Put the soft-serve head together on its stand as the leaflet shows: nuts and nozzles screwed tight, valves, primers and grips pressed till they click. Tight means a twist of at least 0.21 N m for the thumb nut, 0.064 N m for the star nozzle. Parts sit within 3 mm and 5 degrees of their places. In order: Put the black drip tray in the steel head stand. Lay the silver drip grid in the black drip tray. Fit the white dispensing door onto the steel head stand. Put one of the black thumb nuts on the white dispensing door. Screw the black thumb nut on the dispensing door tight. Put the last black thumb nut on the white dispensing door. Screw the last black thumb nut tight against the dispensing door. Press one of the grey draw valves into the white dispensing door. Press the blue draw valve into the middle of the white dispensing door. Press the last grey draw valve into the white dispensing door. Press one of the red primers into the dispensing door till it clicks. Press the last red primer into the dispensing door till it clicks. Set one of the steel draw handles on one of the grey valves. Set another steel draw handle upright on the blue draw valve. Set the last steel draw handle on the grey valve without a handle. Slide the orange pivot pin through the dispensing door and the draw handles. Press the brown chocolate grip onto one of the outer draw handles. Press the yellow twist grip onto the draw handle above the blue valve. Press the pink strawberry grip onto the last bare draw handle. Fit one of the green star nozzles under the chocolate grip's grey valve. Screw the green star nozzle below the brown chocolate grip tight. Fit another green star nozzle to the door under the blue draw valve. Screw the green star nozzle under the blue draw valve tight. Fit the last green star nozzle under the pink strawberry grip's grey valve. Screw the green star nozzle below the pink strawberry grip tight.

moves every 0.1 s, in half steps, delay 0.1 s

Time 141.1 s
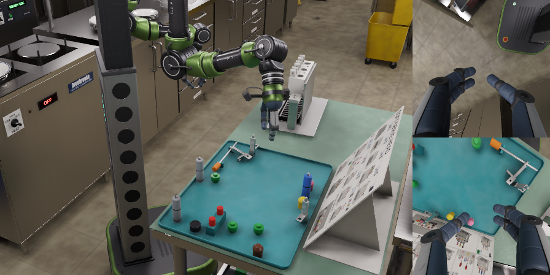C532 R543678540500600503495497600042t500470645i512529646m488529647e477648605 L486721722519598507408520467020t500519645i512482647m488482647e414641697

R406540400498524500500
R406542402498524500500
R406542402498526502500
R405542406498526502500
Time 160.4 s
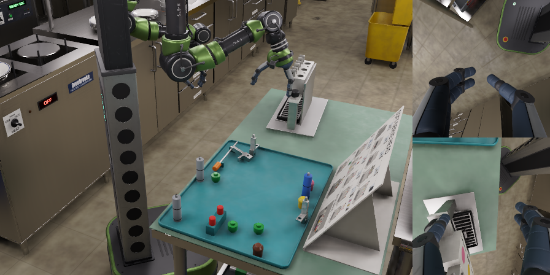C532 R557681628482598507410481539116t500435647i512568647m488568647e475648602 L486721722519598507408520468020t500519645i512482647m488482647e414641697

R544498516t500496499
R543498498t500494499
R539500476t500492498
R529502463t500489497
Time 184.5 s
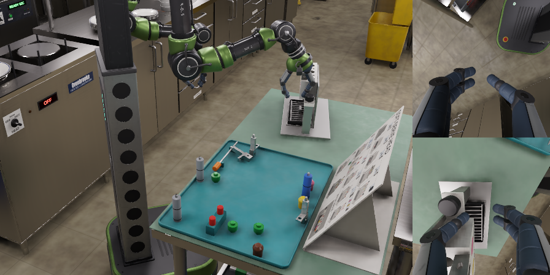C532 R578685622498600500400498508042t500470645i512529647m488529647e480648604 L486721722519598507408520467020t500519645i512482647m488482647e414641697

Rt500502500i500497500m500497500
Rt500505500i500495500m500495500
Ri500495500m500495500
Rt500505500i500495500m500495500
Rt500505500i500495500m500495500
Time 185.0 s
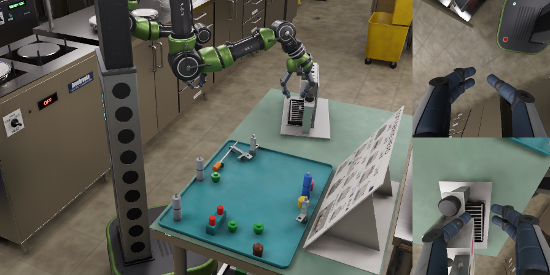C532 R578685622498600500400498508034t500474645i512525647m488525647e480648604 L486721722519598507408520467020t500519645i512482647m488482647e414641697

Rt500505500i500495500m500495500
Rt500504500i500495500m500495500
Rt500504500i500495500m500495500
Rt500504500i500495500m500495500
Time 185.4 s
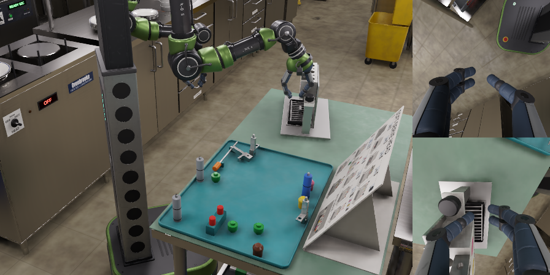C532 R578685622498600500400498508023t500479645i512519647m488520647e480648604 L486721722519598507408520467020t500519645i512482647m488482647e414641697

Rt500504500i500495500m500495500
Rt500504500i500495500m500495500
Rt500504500i500495500m500495500
Rt500504500i500495500m500495500
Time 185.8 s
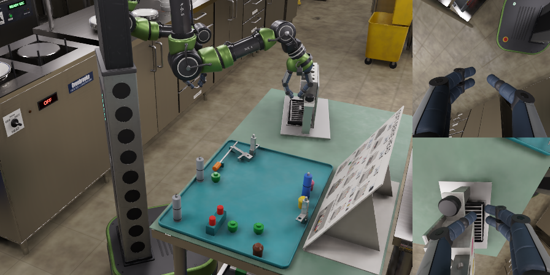C532 R578685622498600500400498508013t500484645i512514647m488514647e480648604 L486721722519598507408520467020t500519645i512482647m488482647e414641697

Rt500504500i500494500m500495500
Rt500504500i500494500m500495500
Rt500504500i500495500m500495500
Rt500505500m500496500
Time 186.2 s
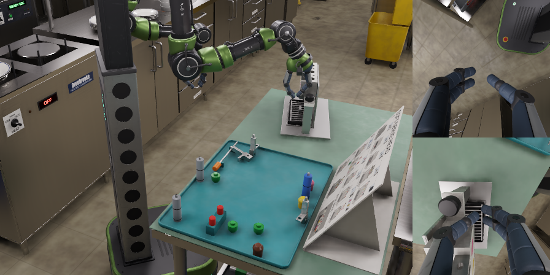C532 R578685622498600500400498508002t500489645i512508647m488508647e480648604 L486721722519598507408520467020t500519645i512482647m488482647e414641697

Rt500505500m500497500
Rt500501499i500497499m500498499
R498498500500506500500t500507497i500493497m500493497
R498498500500514500500t500514492i500487494m500487494
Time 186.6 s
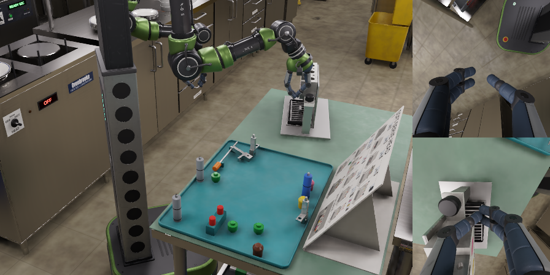C532 R578685622498600500400498508000t500493645i512505647m488505647e480648604 L486721722519598507408520467020t500519645i512482647m488482647e414641697

R498498500500520500500t500520488i500484491m500483491
R498498500500522500500t500518489m500485492
R498498498498522500500
R498498498498522500500t500516491i500487493
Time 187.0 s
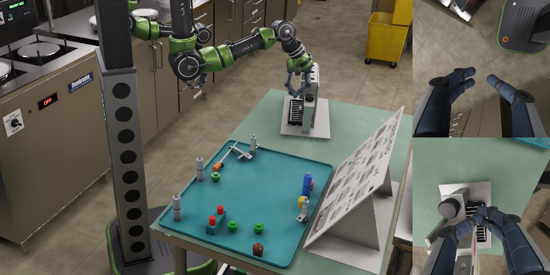C532 R578685622498600500402498517000t500497642i512501645m488501645e481648604 L486721722519598507408520467020t500519645i512482647m488482647e414641697

R498498500498522500500
R498498500500522500500
R498498500500522500500
R498500498500522500500
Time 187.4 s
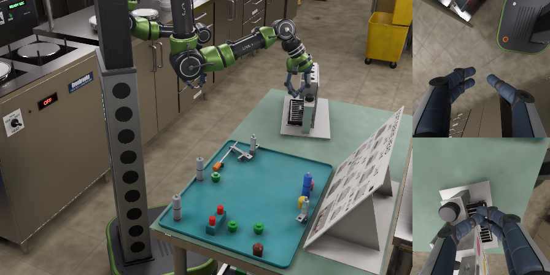C532 R578685622498600500405498530000t500497642i512501645m488501645e482648604 L486721722519598507408520467020t500519645i512482647m488482647e414641697

R498500500500522500500
R498500500500522500500
R498498500500522500500
R498498500498522500500
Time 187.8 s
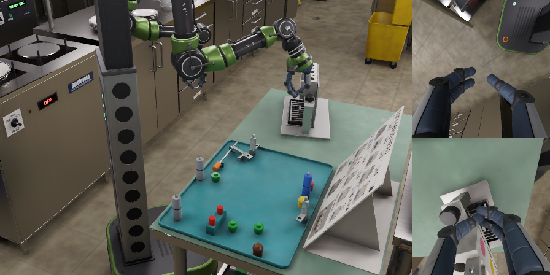C532 R578685622498600500409498542000t500497642i512501645m488501645e483648604 L486721722519598507408520467020t500519645i512482647m488482647e414641697

R498498500498522500500
R498500500498522500500
R498500500500522502500
R498500500500522502500
